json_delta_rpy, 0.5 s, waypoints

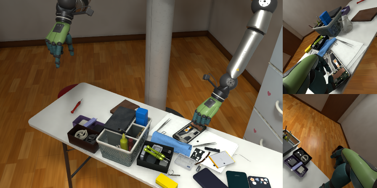R 612 -178 331, 0 0 -100, 100 9 0, 63, tips 15 -7 124, 15 99 125, 6 43 75, -10 40 66, -22 39 60. L 435 365 39, 0 -3 -100, -86 52 -1, 4, tips 18 -33 107, 18 -61 108, 6 -43 74, -10 -40 66, -21 -39 60. Camera 1317 447 811, -75 -31 -59, -39 92 1

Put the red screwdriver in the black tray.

{"right": {"position": {"x": -25.3, "y": -14.6, "z": -62.0}, "rotation": {"roll": -0.6, "pitch": -0.8, "yaw": -17.6}, "grip": 0.31, "thumb": {"thumb_x": 1.2, "thumb_y": 22.6, "thumb_z": -17.4}, "index": {"index_x": 1.0, "index_y": -24.3, "index_z": -17.6}, "middle": {"middle_x": 0.2, "middle_y": -0.4, "middle_z": -0.3}, "ring": {"ring_x": 0.2, "ring_y": -0.5, "ring_z": 0.4}, "little": {"little_x": 0.2, "little_y": -0.1, "little_z": -0.5}}, "left": {"position": {"x": 0.0, "y": 0.1, "z": 0.0}, "thumb": {"thumb_x": -0.1, "thumb_y": -0.8, "thumb_z": -0.9}, "index": {"index_x": 0.0, "index_y": 0.4, "index_z": -0.1}, "middle": {"middle_x": -0.1, "middle_y": 0.0, "middle_z": 0.1}, "little": {"little_x": 0.1, "little_y": 0.4, "little_z": -0.3}}}
